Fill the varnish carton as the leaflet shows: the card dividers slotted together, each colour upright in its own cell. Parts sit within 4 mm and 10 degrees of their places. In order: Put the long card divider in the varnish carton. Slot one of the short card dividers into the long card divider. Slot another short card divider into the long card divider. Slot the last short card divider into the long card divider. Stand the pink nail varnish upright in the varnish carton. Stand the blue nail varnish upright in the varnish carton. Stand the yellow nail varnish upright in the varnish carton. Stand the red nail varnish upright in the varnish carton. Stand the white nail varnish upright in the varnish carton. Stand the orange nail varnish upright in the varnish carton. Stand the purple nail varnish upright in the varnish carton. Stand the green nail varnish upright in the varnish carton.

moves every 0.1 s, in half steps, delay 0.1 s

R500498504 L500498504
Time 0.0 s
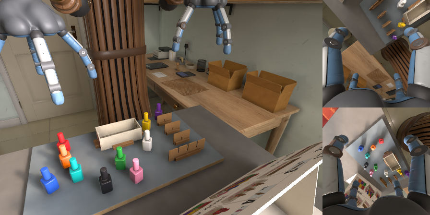C529 R429541355500600500579500561195t500390679i609500679m500609679r391500679e414497455 L532527413500600500421500439195t500610679i610500679m500390679r390500679e507491509

Ri503500499r497500499
Ri513500494r487500494
Ri523500489r477500489
Ri526500486r474500486
Ri522500486r478500486
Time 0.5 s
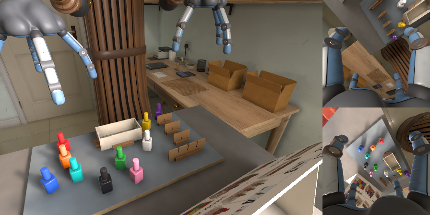C529 R429541355500600500579500561195t500390679i626500672m500609679r374500672e414497455 L532526413500600500421500439195t500610679i610500679m500390679r390500679e507491509

Ri516500488r484500488
hold
hold
hold
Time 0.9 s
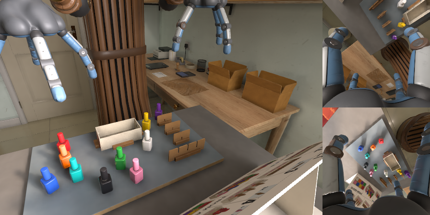C529 R429541355500600500579500561195t500390679i646500658m500609679r354500658e414497455 L532526413500600500421500439195t500610679i610500679m500390679r390500679e507491509

R502502502 L502504504
R502516502e500516494 L502518504e500516496
R500532504e500534496 L500534502e500534496
R500546504e502542498 L500546502e500542496
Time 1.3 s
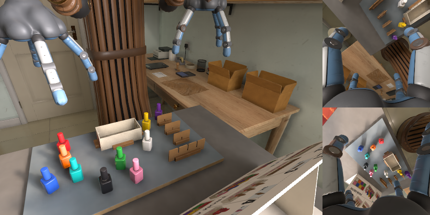C529 R429544355500600500579500561195t500390679i646500657m500609679r354500657e414498455 L532530413500600500421500439195t500610679i610500679m500390679r390500679e507492509

R502548502e502540498 L500548502e500540498
R500542502e500540496 L500542504e500540498
R500538504e500540496 L500538504e500540496
R500532504e500540496 L500534504e500538494
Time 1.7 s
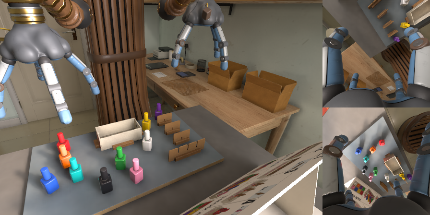C529 R429555355500600500579500561195t500390679i646500657m500609679r354500657e414508455 L532540413500600500421500439195t500610679i610500679m500390679r390500679e506501509

R500520504e500534492 L500522504e500532492
hold
hold
hold
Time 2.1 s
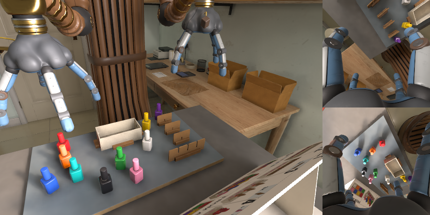C529 R429559355500600500579500561195t500390679i646500657m500609679r354500657e414515455 L532544413500600500421500439195t500610679i610500679m500390679r390500679e506508508

L502500504
hold
R502498502t500505500m500495500 L504500504
R504498502t500511500m500490500 L505500508
R508498504500502500500t500512500m500489500 L513502513
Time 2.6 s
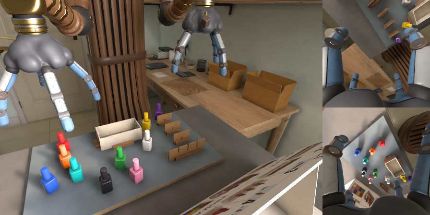C529 R429559355500600500579500561195t500391679i646500657m500608679r354500657e414515455 L532544413500600500421500439195t500610679i610500679m500390679r390500679e507508508

R512498505500504500500t500510500m500489500 L523504517
R516500505500504500500t500506500m500489500 L531506524
R520502505498506500500t500505500m500489500 L536508528
R524502505498508500500t500505500m500489500 L540508531
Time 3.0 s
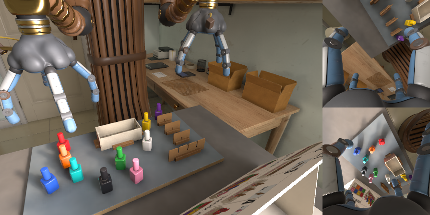C529 R431559355500600500581500559169t500405679i646500657m500594679r354500657e415515455 L536545416500600500421500439195t500610679i610500679m500390679r390500679e508509511

R528500506500510500500t500506500m500489500 L542508531
R532502506500512500500t500507500m500489500 L542510531
R536504506500514500500t500508500m500489500 L540510533
R540504506500516500500t500508500m500489500 L540510533
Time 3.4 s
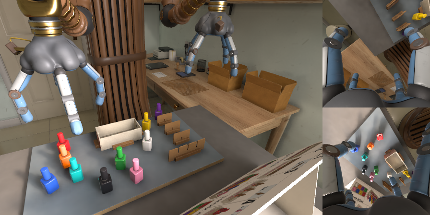C529 R437560356500600500585500553149t500412679i646500657m500581679r354500657e416515455 L545547422500600500421500439195t500610679i610500679m500390679r390500679e510511515

R542504505500518500500t500508500m500489500 L540510533
R542504505500520500500t500508500m500488500 L540508535
R540504506498520498500t500508500m500488500 L540508535
R540506508498520498500t500508500m500488500 L540510533
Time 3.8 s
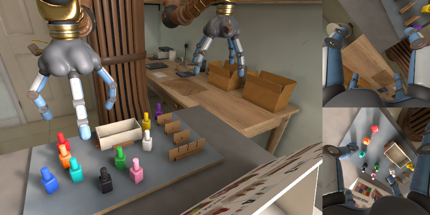C529 R446561356499600500592500540125t500422679i646500657m500568679r354500657e418514454 L554550429500600500421500439195t500610679i610500679m500390679r390500679e512512519

R541506511500522500500t500509500m500487500 L540512535
R544504509500524500500t500511500m500487500 L540512535
R542504507500524500500t500512500m500487500 L542510533
R540502504500522500500t500512500m500487500 L542510531
